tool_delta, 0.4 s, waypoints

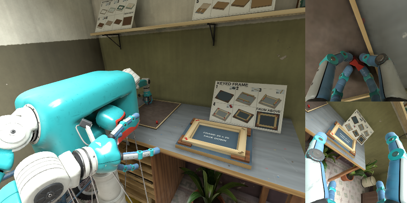R -69 264 355, 65 24 72, 76 -7 -65, 126, tips 0 -73 123, 72 0 123, 0 72 123, -72 0 123. L -93 602 1412, 1 100 0, -99 1 16, 22, tips 0 18 123, 18 0 123, 0 -18 124, -19 0 124. Base. Camera 620, -3 39 92, 100 8 0

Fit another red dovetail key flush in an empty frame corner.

R500500499 L500500499500500500484t500492500i498500500m500510500r503500500 B500500500
